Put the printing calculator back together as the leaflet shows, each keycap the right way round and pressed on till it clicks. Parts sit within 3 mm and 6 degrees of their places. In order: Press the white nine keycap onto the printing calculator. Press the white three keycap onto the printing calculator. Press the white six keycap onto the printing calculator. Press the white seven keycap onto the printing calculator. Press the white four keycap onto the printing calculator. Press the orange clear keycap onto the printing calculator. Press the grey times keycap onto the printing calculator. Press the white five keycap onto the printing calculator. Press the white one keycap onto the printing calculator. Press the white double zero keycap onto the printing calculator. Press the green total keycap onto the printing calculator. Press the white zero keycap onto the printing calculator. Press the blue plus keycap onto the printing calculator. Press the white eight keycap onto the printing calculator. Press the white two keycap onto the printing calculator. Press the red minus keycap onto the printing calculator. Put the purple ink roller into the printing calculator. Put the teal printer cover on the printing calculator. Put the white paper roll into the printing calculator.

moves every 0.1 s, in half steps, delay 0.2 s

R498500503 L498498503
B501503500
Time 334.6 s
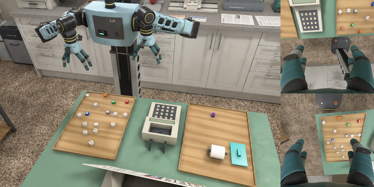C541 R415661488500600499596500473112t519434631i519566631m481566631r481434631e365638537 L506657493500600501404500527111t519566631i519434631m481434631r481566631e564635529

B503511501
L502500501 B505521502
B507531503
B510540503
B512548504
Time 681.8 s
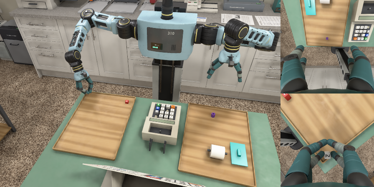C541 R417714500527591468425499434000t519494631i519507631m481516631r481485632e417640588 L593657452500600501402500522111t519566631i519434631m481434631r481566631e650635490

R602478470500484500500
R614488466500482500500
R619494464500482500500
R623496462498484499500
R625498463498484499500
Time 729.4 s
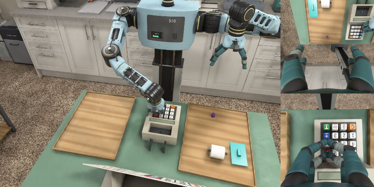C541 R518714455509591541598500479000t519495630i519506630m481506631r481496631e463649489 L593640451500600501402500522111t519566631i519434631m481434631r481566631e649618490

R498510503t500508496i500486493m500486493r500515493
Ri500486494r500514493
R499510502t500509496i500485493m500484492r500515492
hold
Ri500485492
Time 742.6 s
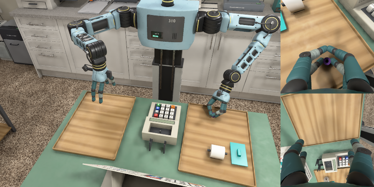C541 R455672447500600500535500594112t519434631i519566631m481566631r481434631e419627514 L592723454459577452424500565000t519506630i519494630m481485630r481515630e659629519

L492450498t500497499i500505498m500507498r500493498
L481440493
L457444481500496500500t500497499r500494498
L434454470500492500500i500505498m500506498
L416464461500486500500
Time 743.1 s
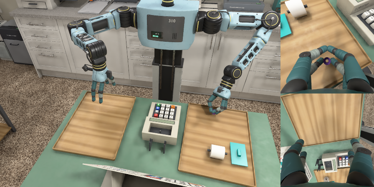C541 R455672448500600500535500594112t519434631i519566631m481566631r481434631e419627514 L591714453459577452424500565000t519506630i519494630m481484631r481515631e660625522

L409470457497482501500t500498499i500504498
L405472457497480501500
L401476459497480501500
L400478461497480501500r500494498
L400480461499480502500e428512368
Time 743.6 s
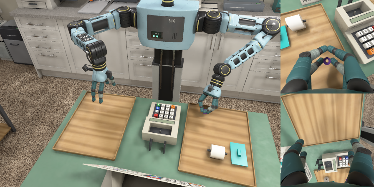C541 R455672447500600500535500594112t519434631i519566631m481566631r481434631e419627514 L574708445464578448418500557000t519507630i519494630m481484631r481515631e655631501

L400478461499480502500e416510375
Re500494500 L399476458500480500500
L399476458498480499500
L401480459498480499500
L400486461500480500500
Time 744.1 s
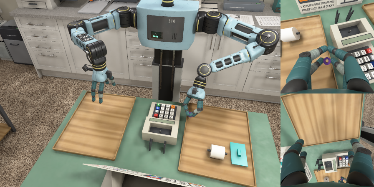C541 R455672447500600500535500594112t519434631i519566631m481566631r481434631e418626515 L554704436472577444410499544000t519507630i519494630m481484631r481515631e638633476

L400492461499480502500e388510430
L402496462499480502500
L408498463499480502500
L415502467500482500500
L424506471500484500500
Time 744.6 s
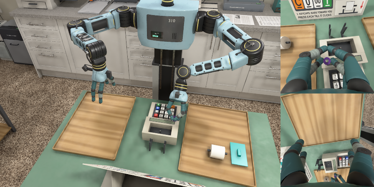C541 R455672447500600500535500594112t519434631i519566631m481566631r481434631e418626515 L533702427480577440405500531000t519507630i519494630m481484631r481515631e615635462

L442516479499488502500
L462524486499492502500
L481526493
L493520496
L500512500
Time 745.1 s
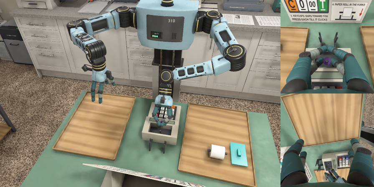C541 R454672448500600500535500594112t519434631i519566631m481566631r481434631e418626515 L520705422486578438402500521000t519507630i519494630m481484631r481515631e601639459

L503506499
hold
hold
hold
hold
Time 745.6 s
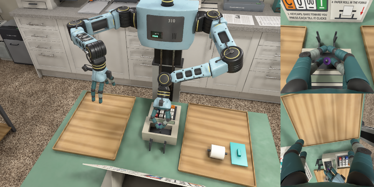C541 R455672448500600500535500594112t519434631i519566631m481566631r481434631e418626515 L520707421486577438402499521000t519507630i519494630m481484631r481515631e600640459

hold
L503498502
hold
L503498502
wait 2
L503504502
L503510502
L502512501
L502512501
hold
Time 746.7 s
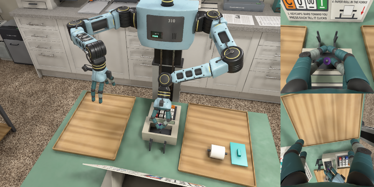C541 R455672448500600500535500594112t519434631i519566631m481566631r481434631e418626515 L520708421486577438402499521000t519507630i519494630m481484631r481515631e600640459

L501506503
hold
hold
hold
hold
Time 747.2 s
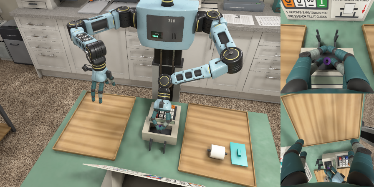C541 R455672448500600500535500594112t519434631i519566631m481566631r481434631e418626515 L520710421486577438402499521000t519507630i519494630m481484631r481515631e600641459

hold
L502500501
L503502499
L503504499
L503506499
hold
L503504502
hold
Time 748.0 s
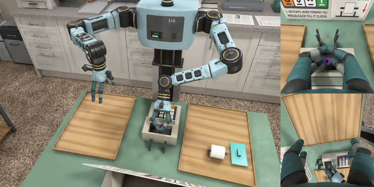C541 R455672448500600500535500594112t519434631i519566631m481566631r481434631e418626515 L520711421486577438402499521000t519507630i519494630m481484631r481515631e600641459

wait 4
L501500503
hold
L501502503
hold
L502502501
L502502501
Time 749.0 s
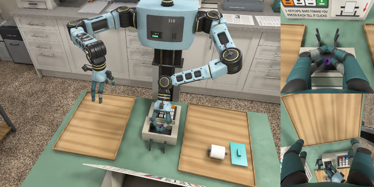C541 R455672448500600500535500594112t519434631i519566631m481566631r481434631e418626515 L520711421486577438402499521000t519507630i519494630m481484631r481515631e600642459

L502502501
L502502501
hold
hold
hold
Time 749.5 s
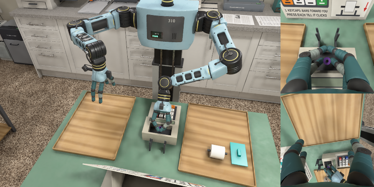C541 R455672448500600500535500594112t519434631i519566631m481566631r481434631e418626515 L520712421486577438402499521000t519507630i519494630m481484631r481515631e600642459

hold
hold
L501500503
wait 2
L501502503
hold
L501502503
L502502501
L502502501
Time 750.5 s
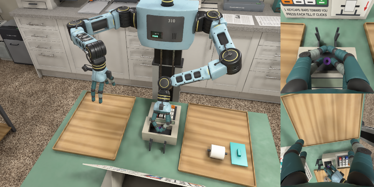C541 R455672448500600500535500594112t519434631i519566631m481566631r481434631e418626515 L520713421486577438402499521000t519507630i519494630m481484631r481515631e600642459

hold
hold
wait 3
L502502504
L502506504
L502508501
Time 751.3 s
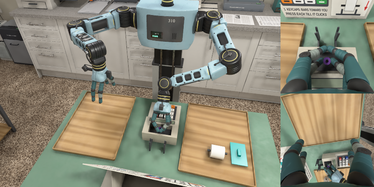C541 R455672448500600500535500594112t519434631i519566631m481566631r481434631e418626515 L520713421486577438402499521000t519507630i519494630m481484631r481515631e599643460

L502510501
L502510501
L502508501
L502506501
L501504503
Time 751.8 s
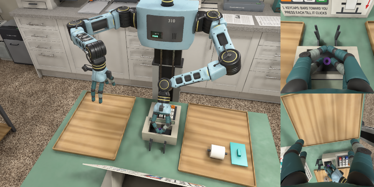C541 R455672448500600500535500594112t519434631i519566631m481566631r481434631e418626515 L520715421486577438402499521000t519507630i519494630m481484631r481515631e599644460

hold
hold
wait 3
L501500503496498500500t500495498i500508496m500510496r500490496
L502500504493498500500t500493496i500512494m500514494r500486494
hold
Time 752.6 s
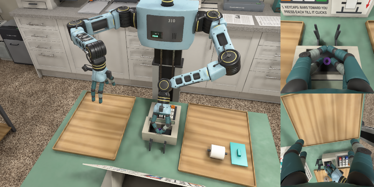C541 R455672448500600500535500594112t519434631i519566631m481566631r481434631e418626515 L520716421486577438402499521000t519506630i519494630m481484631r481515631e599644460

L502502504t500493497
L502502501
L502502501
hold
hold
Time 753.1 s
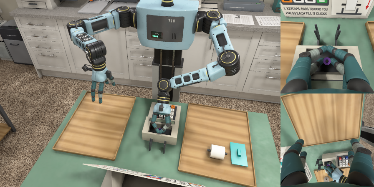C541 R455672448500600500535500594112t519434631i519566631m481566631r481434631e418626515 L520716421487575435402500520000t519506630i519494630m481485630r481514630e598645460

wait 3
L502500501t500495498i500508496m500510496r500490496
L502496501t500497498i500506497m500508497r500492497
L502494501t500498499i500505498m500506498r500494498
L502492501i500504499m500505499r500495499
L501488503t500498500i500503499r500496499
L501488503t500499500i500502499m500504499r500496499
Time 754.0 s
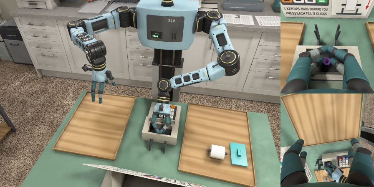C541 R455672447501600500535500594112t519434631i519566631m481566631r481434631e418626515 L520716421487575436402500520000t519506630i519494630m481484631r481515630e599644460

Lr500496499
L502494501i500502499m500503499r500497499
Li500502499
Lt500499500
hold
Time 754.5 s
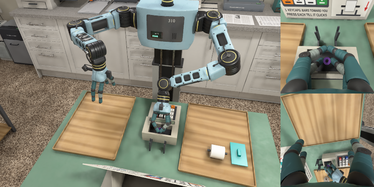C541 R455672448500600500535500594112t519434631i519566631m481566631r481434631e418626515 L520714421487575435402500520000t519507630i519493630m481484631r481515631e599644460

Lr500497499
Li500501499
Lm500503499
hold
Li500502500
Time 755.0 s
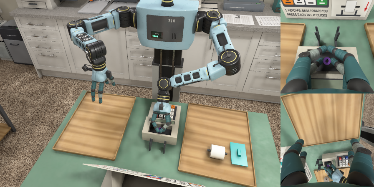C541 R455672448500600500535500594112t519434631i519566631m481566631r481434631e418626515 L520714421487575435402500520000t519507631i519493630m481484631r481515631e599644460

L502500501t500496498i500507497m500508497r500492497
L502504501502500501500t500492496i500513494m500514494r500486494
L500506500t500489494i500517491m500519492r500481492
L502508501503500499500
L502508501r500482492
L502508501
L502508501
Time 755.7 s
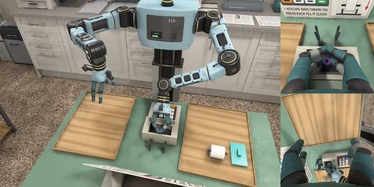C541 R455672448500600500535500594112t519434631i519566631m481566631r481434631e418626515 L520715421487576436402500520000t519505630i519494630m481485630r481514630e599644460

L502508501
hold
hold
hold
hold
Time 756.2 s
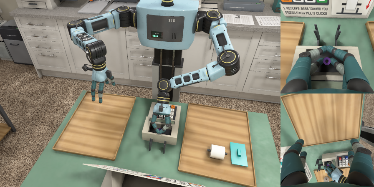C541 R455672448500600500535500594112t519434631i519566631m481566631r481434631e418626515 L520716421487576436402500520000t519505629i519495629m481485630r481514630e598645460

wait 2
L502504504t500491496m500517493r500483493
L502500504t500492496i500514493r500484493
Lt500498498i500507496m500511496r500490496
Lt500509501i500493500m500501499r500501499
Lt500516502i500484502m500493501r500508501
Lt500516502i500483502m500492501r500509501
L502500501t499514501i500485502m500492501r500508501
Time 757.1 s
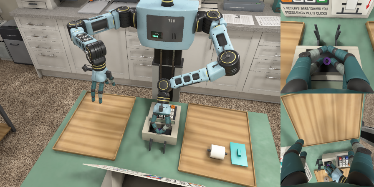C541 R455672447500600500535500594112t519434631i519566631m481566631r481434631e418626515 L520716421487576436402500520001t519509630i519492629m481484630r481516630e598645460

Lt499510500i500489501m500496500r500504500
Li500491501m500499500r500501500
hold
L502496501t500498500i500504499m500505499r500495499
L502488501t500492499i500512497m500511497r500489497e499488497
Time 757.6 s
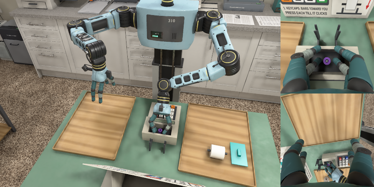C541 R455672448500600500535500594112t519434631i519566631m481566631r481434631e418626515 L520716421487576436402500520034t518526631i519475631m481476631r481523631e598645460

L502474501t500488498i500519495m500516495r500484495
L502462501t500490497m500513495
L501454503t500504501i500492502m500492502r500508502
L501452503m500490502r500510502
L501458503m500489502r500511502
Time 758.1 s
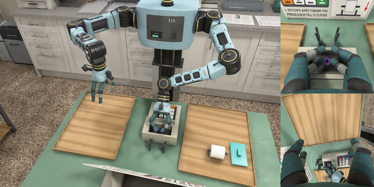C541 R455672447501600500535500594112t519434631i519566631m481566631r481434631e418626515 L520712421487576437402500520008t518515628i519491627m481485629r481515629e599641459

L501468503m500495501r500505501
L502478501m500499500r500501500
L502488501m500502500r500498500
hold
hold
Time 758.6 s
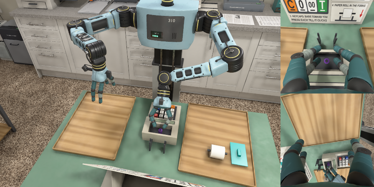C541 R455672448501600500535500594112t519434631i519566631m481566631r481434631e418626515 L520705421487576437402500520029t518523631i519477631m481475631r481525631e600638459

hold
L506498501t500498500i500503500m500504499r500496499
L514496499503500499500t500495499i500509498m500509498r500491498
L525492497507500500500t500498499i500503499m500504499r500496499
L538490495514500499500t500501501i500498501m500498501r500502501
L556488489518500497500t500502501i500496501
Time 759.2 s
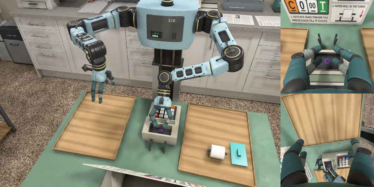C541 R455672448501600500535500594112t519434631i519566631m481566631r481434631e418626515 L521704421487577437402500520022t518520630i519481630m481482630r481518630e602638459

L572488485522500495500
L587486480524500496500m500498500r500502500
L598486477524500496500
L607490473524500496500
L610494473525500494500
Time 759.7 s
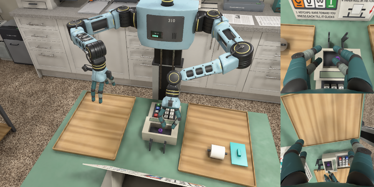C541 R455672448501600500535500594112t519434631i519566631m481566631r481434631e418626515 L534702418489585448402500520027t518522631i519478631m481478631r481522631e615634462

L612498469525500494500e558478528
L613498467525500494500
L614500466524500496500
L616502467524500496500
L613502467524500496500
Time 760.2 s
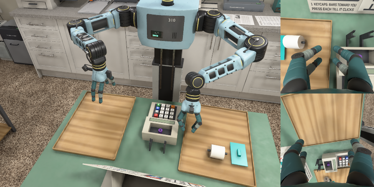C541 R455672447501600500535500594112t519434631i519566631m481566631r481434631e418625515 L556702412492593464402500521027t518522631i519478631m481478631r481522631e628629468

L613504467524500496500
L610506468524500496500
L612506469523500493500
L612502469523500493500
L612502469523500493500
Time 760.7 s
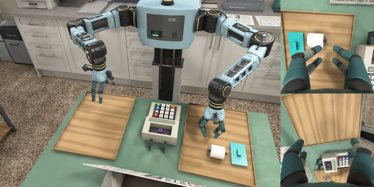C541 R455672447500600500535500594112t519434631i519566631m481566631r481434631e418625515 L580703405495598480402499521027t518522631i519478631m481478631r481522631e633629472

L609506470522500495500
L602516470522500495500
L586530477516500496500
L566544484512500496500
L542552492
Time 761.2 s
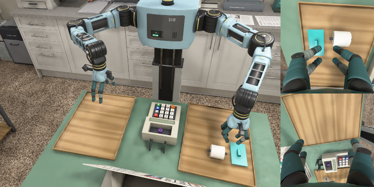C541 R455672447500600500535500594112t519434631i519566631m481566631r481434631e418625515 L602705399499600497402499521027t518522631i519478631m481478631r481522631e631631470

L525550497
L512540500
L506528501
L501514503
L499506502500500500500
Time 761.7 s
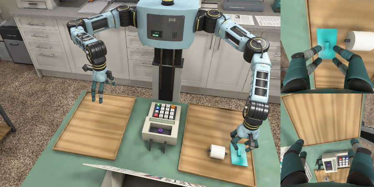C541 R455672447500600500535500594112t519434631i519566631m481566631r481434631e418625515 L610715397500600501402500521027t518522631i519478631m481478631r481522631e627635468

hold
hold
hold
hold
hold
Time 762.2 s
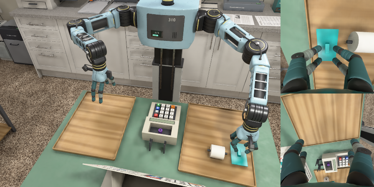C541 R455672447500600500535500594112t519434631i519566631m481566631r481434631e418625515 L610716397500600501402500521027t518522631i519478631m481478631r481522631e627636468

L500498504
L498498503
hold
L498498503
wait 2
L500502504
L500506504
L501510503
L499508502
L499506502
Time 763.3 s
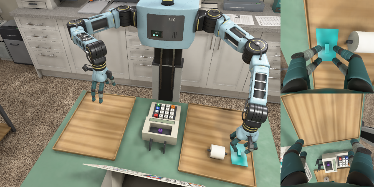C541 R455672447500600500535500594112t519434631i519566631m481566631r481434631e418625515 L609717397500600501402500521027t518522631i519478631m481478631r481522631e627636468

hold
hold
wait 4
L500502500
L499508497
L500512496
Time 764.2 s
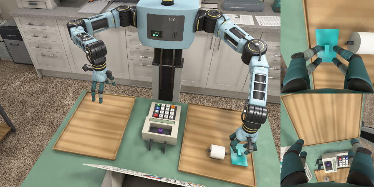C541 R455672447500600500535500594112t519434631i519566631m481566631r481434631e418625515 L609718397500600501402500521027t518522631i519478631m481478631r481522631e626637468

L499516495
L499518497
L500518500
L499516502
L498514503
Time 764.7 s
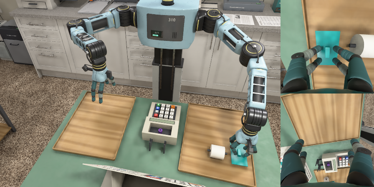C541 R455672447500600500535500594112t519434631i519566631m481566631r481434631e418625515 L609722396500600501402500521027t518522631i519478631m481478631r481522631e623639466

hold
hold
L501500503
hold
hold
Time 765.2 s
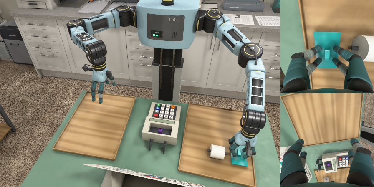C541 R455672447500600500535500594112t519434631i519566631m481566631r481434631e418625515 L609724395500600501402500521027t518522631i519478631m481478631r481522631e622640466

hold
L500500504500502500500
hold
L500502504
L501504503
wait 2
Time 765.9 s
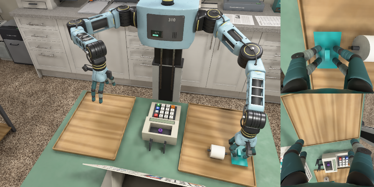C541 R455672447500600500535500594112t519434631i519566631m481566631r481434631e418625515 L609725396500600501402500522027t518522631i519478631m481478631r481522631e622640466

hold
Lt500495500i500504500m500505500r500495500
hold
Lt500495500i500504500r500495500
Lt500495500i500504500m500505500r500495500
Lt500495500i500504500m500505500r500495500
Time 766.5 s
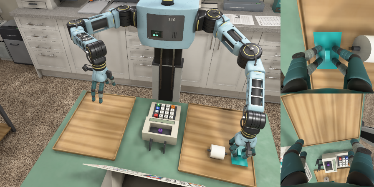C541 R455672448500600500535500594112t519434631i519566631m481566631r481434631e418625515 L609725396500600501402500522020t518518631i519481631m481481631r481518631e621640466

Lt500495500i500504500m500505500r500495500
Lt500495500i500504500m500505500r500495500
Lt500495500i500504500m500499500r500499500
Lt500500499i500502500r500500499
Lt500496498i500506498m500508497r500493497
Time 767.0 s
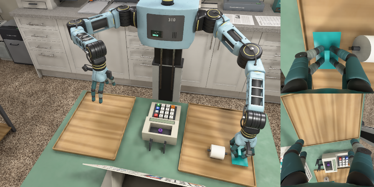C541 R455672448500600500535500594112t519434631i519566631m481566631r481434631e418625515 L609725396500600501402500522009t518512632i519486631m481485632r481513632e621640466

Lt500492496i500512495m500515494r500487495
Lt500490496i500513494m500516494r500485494
L500496504t500493498i500510496m500512496r500488496
L501494503
L501488503
L501484503t500494497m500512495r500488495
L500480504
L500482504
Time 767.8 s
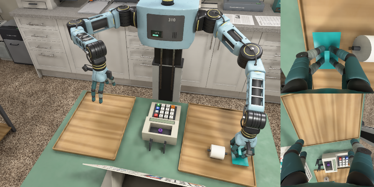C541 R455672447500600500535500594112t519434631i519566631m481566631r481434631e418625515 L610724395500600501402500522006t519510631i519488630m481487631r481512631e622640466

L500484504
hold
hold
hold
hold
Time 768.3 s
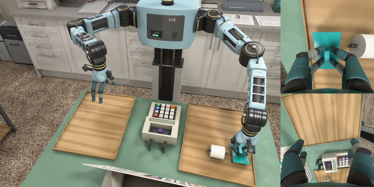C541 R455672447500600500535500594112t519434631i519566631m481566631r481434631e418625515 L610721396500600501402500522006t519510630i519488630m481487631r481512631e623638467

L500486504t500496499i500508497m500510496r500490496
L500476504i500507497m500509496r500491496
L500460504t500497499i500506498m500508497r500492497
L502448504i500505498
L504440505m500507497r500493497
L504436505i500504498
